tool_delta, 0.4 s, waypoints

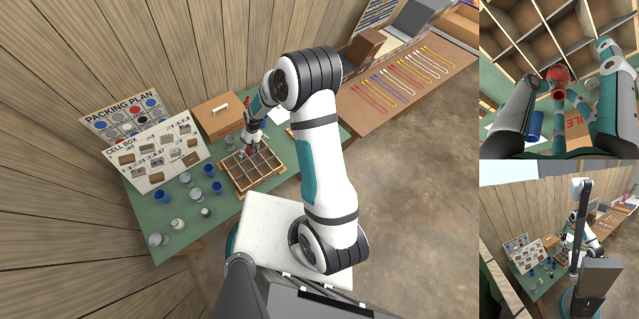R 59 842 483, 0 100 0, -62 0 79, 19, tips 0 -18 146, 89 -29 145, 10 14 147, -10 14 146, -100 -33 140. Base. Camera 965, 0 90 43, 100 0 0

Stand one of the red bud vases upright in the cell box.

R500500508500500500485t500512494i500500500m493491494r508492494l499500500
